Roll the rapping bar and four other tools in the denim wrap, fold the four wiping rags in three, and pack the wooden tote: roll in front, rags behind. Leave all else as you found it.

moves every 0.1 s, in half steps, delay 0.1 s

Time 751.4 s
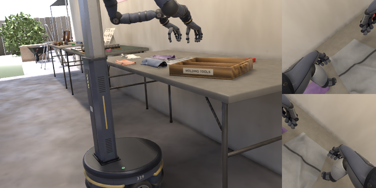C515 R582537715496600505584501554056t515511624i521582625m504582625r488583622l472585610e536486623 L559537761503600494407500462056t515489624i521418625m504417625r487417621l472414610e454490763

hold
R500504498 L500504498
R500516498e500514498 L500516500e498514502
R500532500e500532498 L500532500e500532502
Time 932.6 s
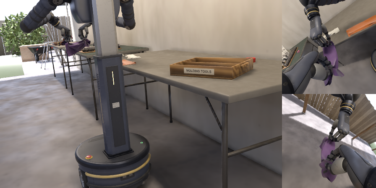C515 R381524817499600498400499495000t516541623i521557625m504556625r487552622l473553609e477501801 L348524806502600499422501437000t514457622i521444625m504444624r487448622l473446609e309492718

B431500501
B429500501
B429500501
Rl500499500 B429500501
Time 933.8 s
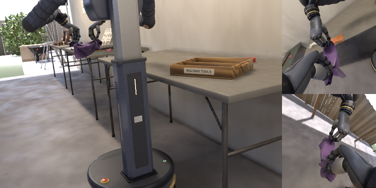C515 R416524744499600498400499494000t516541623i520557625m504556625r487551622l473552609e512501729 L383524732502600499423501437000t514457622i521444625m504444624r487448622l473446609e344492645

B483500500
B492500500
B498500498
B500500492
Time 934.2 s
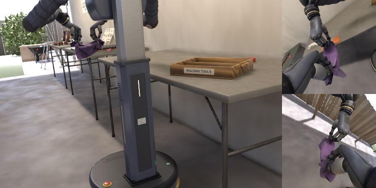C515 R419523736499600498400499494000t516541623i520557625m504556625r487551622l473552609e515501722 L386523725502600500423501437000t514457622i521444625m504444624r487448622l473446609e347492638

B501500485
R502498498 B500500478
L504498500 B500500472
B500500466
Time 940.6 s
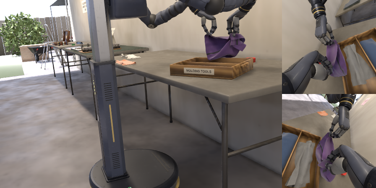C515 R622528629497600500457499590000t515541623i520557625m504556625r487551622l473552609e577489561 L596525657500600497406501534000t515457622i521444625m504445624r487448622l473447609e517501719

R498534502 L503530492500492500500
R496534498 L502536496
R494534494500498500500 L500538498
R489530489 L496538496
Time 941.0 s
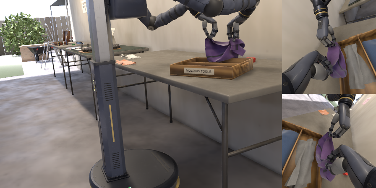C515 R622535630497600500456499590000t515541623i520557625m504556625r487551622l473552609e576491562 L596530654500600497404501528000t515456622i521444625m504445624r487448622l473447609e516504716

R485530483500496500500 L493536492500502500500
R485530481 L489534487
R483528481500496500500 L485532483500504500500
R482528479500496500500 L480534479500504500500
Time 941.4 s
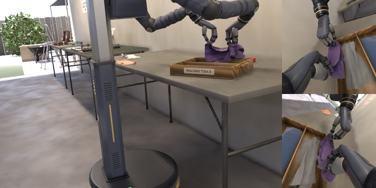C515 R619542627497600500454499589000t515541623i520557625m504556625r487551622l473552609e573495559 L595538653500600497404501529000t515456622i521444625m504445624r487448622l473447609e514507715

R483528481500496500500 L480532479500504500500
R483528483500496500500 L480532477500506500500
R483526481500496500500 L478532478500506500500
R485526481500494500500 L480532477500504500500
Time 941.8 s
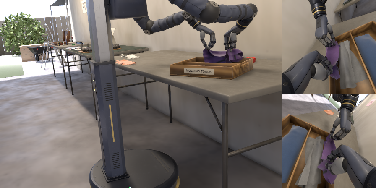C515 R616548623497600499452499588000t515541623i520557625m504556625r487551622l473552609e571498556 L591545648500600497405501532000t515457622i521444625m504445624r487448622l473447609e511510713

R485528481500494500500 L480534475500504500500
R482528479500494500500 L482534477500506500500e492508495
R480526479 L482534477500506500500
R482526479500496500500 L480532477500506500500
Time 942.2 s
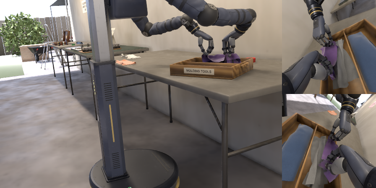C515 R612554618497600499448499585000t515541623i520557625m504556625r487551622l473552609e568500552 L587553643500600497407501536000t515456622i521444625m504445624r487448622l473447609e508513711

R483528481500494500500 L478528476500506500500
R485526483500494500500 L480528477500506500500
R487524485500494500500r500499500 L482528479500506500500
R487522487500494500500 L485524483500506500500
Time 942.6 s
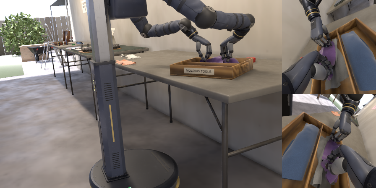C515 R608560614498600499445499583000t516541623i520557625m504556625r487551622l473552609e565503549 L583559638499600497408501540000t515456622i521444625m504445624r487448622l473447609e506516709

R489520487500494500500 L487520487500506500500
R493512490 L491516491500506500500
R496508494 L496512494
hold
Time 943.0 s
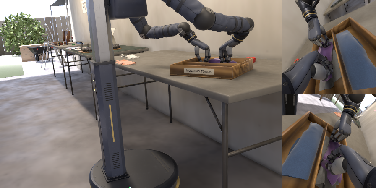C515 R606564612498600499442499581000t516541623i520557625m504556625r487550622l473552609e564504548 L580564635499600498410500544000t515456622i521444625m504445624r487448622l473447609e505517708

hold
R500500500
hold
R500500500500498500500
L498500500
R500502498500498500500 L496502496500502500500
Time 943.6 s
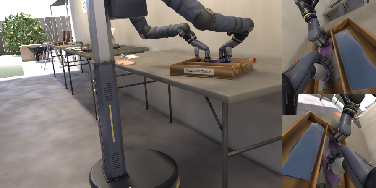C515 R606564611498600499441499581000t516541623i520557625m504556625r487550622l473552609e563504548 L580564635499600498410500544000t515456622i521444625m504445624r487448622l473447609e505517707

R500504498500496500500 L493504492500504500500
R498506496498496500500 L491506489500504500500
R498510498498496500500 L491508489500504500500
R500512498 L493512490
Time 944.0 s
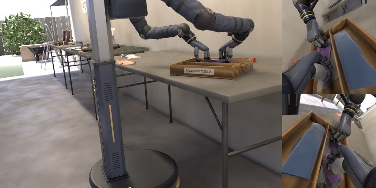C515 R606565611498600499440499580000t516541623i520557625m504556625r487550622l473552609e564504548 L579565634499600498411501546000t515456622i521444625m504445624r487448622l473447609e505517707

R500514498500498500500i500490496 L496512494500502500500
R500514500 L498512498
R500512500 L500510500
R500508500
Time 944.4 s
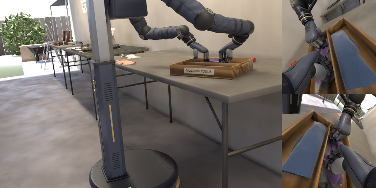C515 R606567611498600499438499579000t516541623i521557625m504556625r488550622l473552609e564504550 L578567632499600498412501547000t515456622i521444625m504445624r487448622l473447609e504518706

L500504500
hold
R500506498
hold
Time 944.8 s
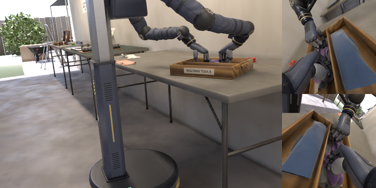C515 R606568611498600499438499579000t516541623i521557625m504555625r488549622l473552609e564504550 L578568632499600498412501547000t515456622i521444625m504445624r487448622l473447609e504518706

hold
R500500500500500500500
hold
hold
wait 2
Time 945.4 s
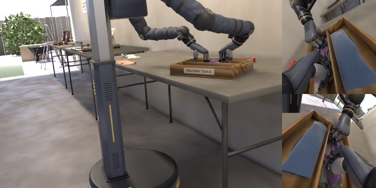C515 R606567611498600499438499579000t516541623i521557625m504555625r488550622l473552609e564504550 L578568632499600498412501547000t515456622i521444625m504445624r487448622l473447609e504518706

R500500500
hold
hold
hold
R500500500
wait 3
R500504498 L502502500
R498506498t500511496i499492497m500497498r500502500l500501500 L500504500t501492497i499507498m500502500r500499500l500498500
R500506496t500502499i500497499m500500499r500506500l500505500 L498502502t501500499i500502499m500499500r500495500l500495500
R502506494t499494501i500502500m500504500r500510500l500507500 L494502504t500509501i500496500m500495501r500493499l500495500
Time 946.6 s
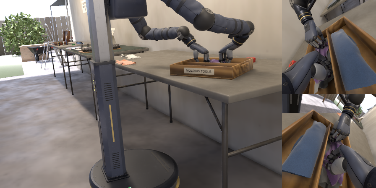C515 R606568611498600499438499579000t516541623i521557625m504555625r488550622l473552609e564504550 L578569632499600497412501547000t515457622i521444625m504445624r487448622l473447609e504518706

R503504492t499489501i500506500m500507501r500508500l500510500 L492500505t500513502i500493500m500492501r500493499l500492500
R505502492t499491501i500505500r500508500l500507500 L492500503r500493500l500493500
R506500494t500490501i500510500m500510501r500509500l500508500 L494498502t500509501i500493500m500491500r500491501l500493500
R504502494t500496501i500505500r500506500 L494500502t500504500i500496500m500493500r500494501l500494500
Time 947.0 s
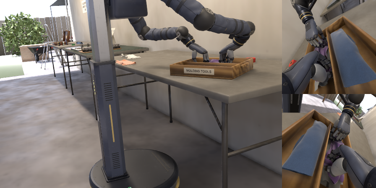C515 R607568609498600499438499579014t515532624i521561625m504561625r488560621l473562609e564504549 L576569633499600498412501547014t515468624i521439625m504438625r487440621l473438609e503519707

R506502494t500493500i500506500m501511500r500507500l500508500 L494500504t500506500i500494500m501490500r500493500l500492500
R506502494i500502500l500504500 L494502504t500504500m500495500
R506500494t500491500i500506500m501511500r500507500l500507500 L494500504t500506500i500494500m500493500r500493500l500493500
R504500494t500495500r500504500l500504500 L494500502
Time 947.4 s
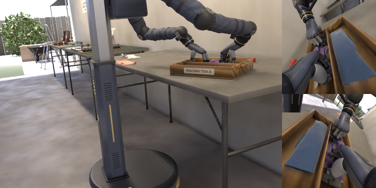C515 R608568608498600499438499579029t515526624i521569625m504570625r488568621l472570609e564504549 L575569634499600498412501547029t515474624i521432625m504429625r487432622l473430609e502519708

R506500494t501491500i500508500m500510501r500508500l500507500 L492500503t500506500i500494500m500493500r500494500l500494500
R506502494t501492500i500506500m500508501r500507500 L492502503t500505500
R506500494t501492500i500508500m500509501r500509500l500506500 L492500505t500507500i500494500r500494500l500494500
R504500494t500497500i500505499r500507500 L494500504
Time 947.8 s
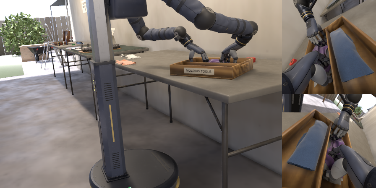C515 R609568607498600499438499579046t515517624i521577626m505580625r488576621l472577609e564503549 L574569635499600498412501547041t515480624i521426625m504422625r487425622l473423609e500519709

Rm499504500 L496500502
Rt500501500
Ri500498500m499500500 Lm500501500
Ri500496500m500498500r500500501
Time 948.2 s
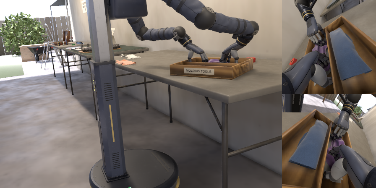C515 R609568606498600499438499579054t515515624i521582625m504584625r488582621l472581609e565503549 L573569635499600497412501547048t515485624i521422625m504421625r487421622l473419609e499519709

Ri500496501m500497501r500499501
Ri500496501m500497501
Rm500497501r500498500
R500500500m500497500 L502496500
R500496500 L502492500
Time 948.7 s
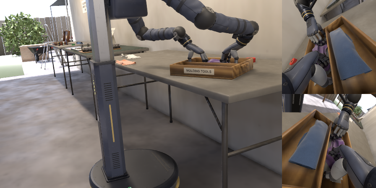C515 R609568606498600499438499579050t515515624i521578626m504581626r488581622l472581609e565503549 L573569635499600498412501547048t515485624i521422625m504422625r487421622l473419609e499519709

R502488502m500498500r500499500 L502486502
R502478504498502500500 L502478502
R500470506498506500500i500501500 L502472504500498500500
R500466506500510500500 L502468504500492500500
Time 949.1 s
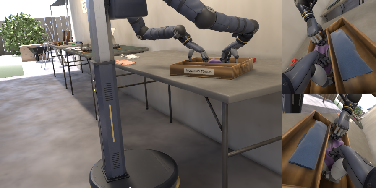C515 R610565606498600499439500579048t515515624i521577626m504578626r488579622l472581609e565503548 L573566635499600497412501547048t515485624i521422625m504422625r487421622l473419609e500518710

R502462506500514502500 L503464508498486500500
R504460506500520502500 L503462510498480500500
R507462508500524500500 L503462514500476500500
R507466508500526500500 L503464512500474500500
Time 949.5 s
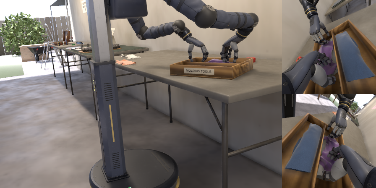C515 R610557608497600499447500585048t515515624i521578626m504578626r488579622l472581609e565502545 L574558637500600497408501539048t515485624i521422625m504422625r487421622l473419609e500518710

R506468506500528502500 L505466512498472500500
R506472506500530502500 L505472512498472500500
R507476508500530500500 L505476510500470500500
R508478505498528500500 L505478508500470502500e509506479
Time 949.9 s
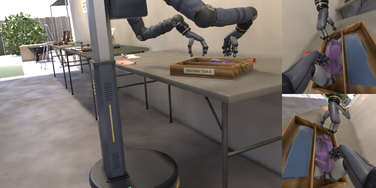C515 R612551609496600499466499594048t515515624i521578626m504578626r488579622l472581609e563501541 L575551640500600495402501519048t515485624i521422625m504422625r487421622l473419609e499520707

R508480503498528500500 L505478508500470502500
R506482506500530500500 L505478508500470500500
R506482506500530500500 L503480508500470500500
R506480506500530500500 L503478508500470500500
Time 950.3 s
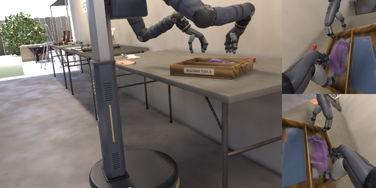C515 R613546610496600499487500599048t515515624i521578626m504578626r488579622l472581609e561502538 L576547641501600495400501497048t515485624i521422625m504422625r487421622l473419609e501521703

R506480506500530500500 L505478510500470500500
R504480504500528500500 L505480510500470500500
R506480504500528500500 L503482510500472502500
R506480504500528500500 L503482508500474502500
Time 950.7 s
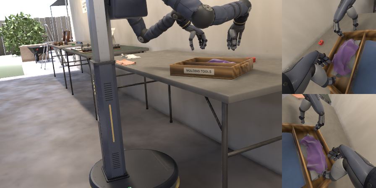C515 R615542611495600500509501600048t515515624i521578626m504578626r488579622l472581609e560502535 L577542643502600495403501475048t515485624i521422625m504422625r487421622l473419609e502523697

R504484504500522500500 L502484506500478500500
R502490504500514500500e499494492 L502488506500484500500
R500496502500508500500 L502494502500492500500
hold
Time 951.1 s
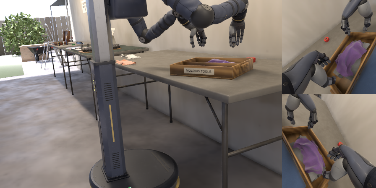C515 R616539612495600501525500597048t515515624i521578626m504578626r488579622l472581609e559501533 L577539645502600495409500459048t515485624i521422625m504422625r487421622l473419609e504523693

R500500500 L500500500
hold
Rt500501500i500499500r500499500 Lt500499500r500501500
R500500500500502500500 L500502502500498500500i500501500l500501500
R500504500502504500500m500499500 L502506502500496500500
R502510502504510500500t500503500i500498500r500499500l500499500 L504512500500492500500t500497500r500501500l500502500
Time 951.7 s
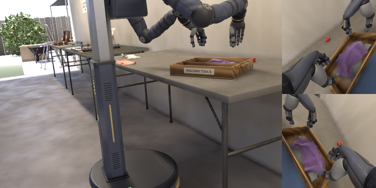C515 R616539612495600501527501596048t515515624i521578626m504578626r488579622l472581609e559501533 L578539645502600495409500458048t515485624i521422625m504422625r487422622l473419609e504523692

R504514502506516500500t500507499i500496499m500497499r500498500l500497500 L506520502498488498500t501491499i500504500m500502500r500503500l500503500
R504518502508522499500t500502500i500498500m500499500 L510524503498484498500t500499500i500501500m500500501e497504492
R502520502508524499500t500507499i500495499m500497499r500497500l500497500 L512526503498480498500t500494499i500504500m500502500r500503500l500503500e499502490
R502520502510524499500t500501500i500499500m500499500 L512524503498480498500t500501500m500503500r500502500
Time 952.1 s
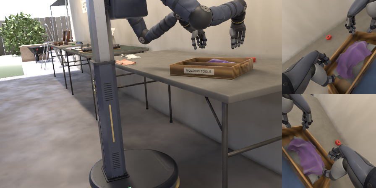C515 R616541613496600505537497593040t516520624i521575625m504576625r488577622l472578609e556503532 L579543645503600494413500450040t515479624i521425625m504423625r487424622l473422609e503524691

R502520502510524499500t500507499i500496499m500498499r500497500l500498500 L510526501498480498500t500497500i500501500m500501500r500503500l500503500
R502520502508524499500t499500500i500500501m500500501 L510526501498480498500t500493500i500503500m500502500
R502518504508524499500t500505500i500497500m500499500r500498500l500498500 L510528501498482498500t500501500i500500501m500500501r500503500l500503500
R502520504510524497500t500498501i500501501m500501501l500498500 L510528503498482498500t500497500i500503500m500502500
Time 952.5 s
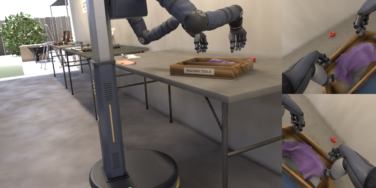C515 R617546613498599513553491584033t515524623i521572625m504574625r488574622l472576609e551507530 L582548646506600493422500438036t515477624i521427625m504425625r487427622l473425609e503524687

R502522504510524497500t500505500i500497500m500498500r500497500l500497500 L510526503498480498500t500501501i500503500m500504500r500502500l500502500
R502520504508522499500t500498501i500499500m500496500 L510526501498482496500t500501501i500501500m500501500r500502500l500502500
R504520502508524499500t500503500i500497500m500498500l500498500 L510528501498484498500t500496499i500503499m500502499
R504522504508524499500t500507498i500495499m500498499r500499500 L508530503498488498500t500499500i500501500m500503500
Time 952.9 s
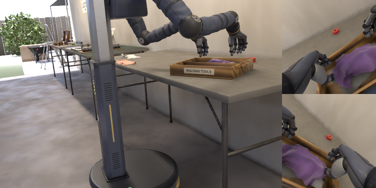C515 R618550614501598519567485573030t515526624i521570625m504573625r488571622l472573609e546511531 L584554646508599492431500428032t515476624i521430625m504428625r488430622l473428609e502525683

R502524504508522499500t500499500i500499500m500499500r500499500 L506530506500494498500t500494499i500503500m500502500
R500528502506516500500m500497500l500499500 L504530506t501490498i500505500m500503500
R500532502504510498500 L504528504500498500500t500502500i500499500m500501500
R500534502502506498500 L502526502i500498500
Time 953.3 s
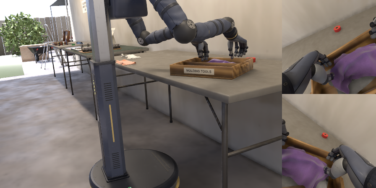C515 R619555615505597525577481560027t515527624i521568625m504570625r488570622l472572609e540515533 L586560647509599492435500424024t515470623i521433625m504430625r488431622l473428609e501526681

R500534504 L502522502500500500500
R500532502 L500520502
R500526502 L498518500
R500520502 L498514500e500500506
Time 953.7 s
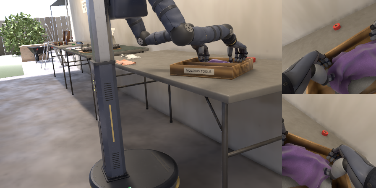C515 R619562615506597525579480558029t515525624i521568625m504569625r488570622l472572609e538518535 L586565647509599492435500424029t515475624i521431625m504431625r488431622l473429609e501526681

R500514500 L500510500
R500508500 L502506500
hold
hold
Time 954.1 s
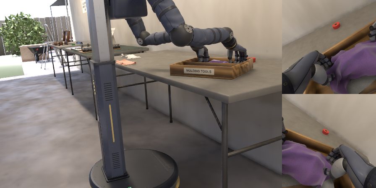C515 R619565616506597525579480558029t515525624i521568625m504569625r488570622l472572609e538518536 L586568647509599493435500424029t515475624i521431625m504431625r488431622l473429609e501526681

hold
R498502496t500501500i500498500m500499500r500498500l500498500 L498500498t500499500i500501500m500501500r500502500l500502500
Rt500503500r500494500l500494500 L496502498m500501500r500505500l500506500
R496502496t500508498i500496499m500498499r500494500 L496502496t500493499i500503500m500502500r500505500l500505500
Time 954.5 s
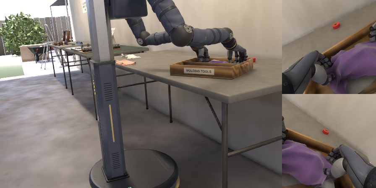C515 R619566615506597525579480558027t515525624i521568625m504568625r488569622l472570609e538518536 L586568647509599492435500424028t515475624i521431625m504432625r488432622l473430609e501526681

R496500496t500504500i500495500m500496500r500495500l501495500 L496500496t501490498i500505499m500502499r500504500l500504500
R496500496t500503500 L496500494t500499500i500502500m500503500r500503500l500503500
R496500496i500497501m500497501r500496500l500496500 L496500496t499500501i500504500m500504500r500505500l500505500
R494500496t500502500i500496500m500496500 L496500496t499501502
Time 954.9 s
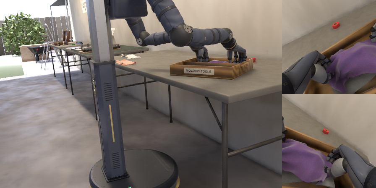C515 R618566615506597525579480558018t515531624i521563625m504564625r488563622l473564609e537518535 L585568646509599492435500424019t516469623i521435625m504434625r488437622l473435609e500526681

Rt500503501i500494500m500495500r500495500l500495500 L496500496t500498501i500504500m500504500r500505500l500505500
R496500498m500495500 L496500496t500496500i500504500m500504500
R498500498t499503500m500495500 Lt500495500i500504500m500504500
Rt500503499i500498499m500499500r500496500l500496500 Lt500495500i500504500m500504500
